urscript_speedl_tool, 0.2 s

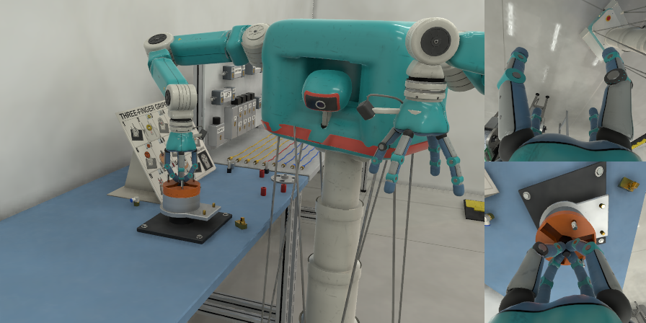R -151 404 1295, 0 100 -4, 16 -4 -99, 6, tips 0 -8 122, 10 0 123, 0 11 123, -8 0 123. L 283 231 779, 0 100 0, -69 0 72, 126, tips 0 73 123, 73 0 123, 0 -73 123, -73 0 123. Base. Camera 536, 1 26 96, 100 -3 0

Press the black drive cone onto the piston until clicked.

speedl(in_tool([0.002, -0.002, 0.021, 0.00, 0.00, 0.00]), a=5) # right
rq_move(255) # right
set_thumb([0.000, 0.000, 0.000]) # right
set_index([0.000, 0.000, 0.000]) # right
set_middle([0.000, 0.000, 0.000]) # right
set_ring([0.000, 0.000, 0.000]) # right
speedl(in_tool([0.000, 0.000, 0.000, 0.00, 0.00, 0.00]), a=5) # left
rq_move(0) # left
set_thumb([0.000, 0.000, 0.000]) # left
set_index([0.000, 0.000, 0.000]) # left
set_middle([0.000, 0.000, 0.000]) # left
set_ring([0.000, 0.000, 0.000]) # left
set_base([0.000, 0.000, 0.00])
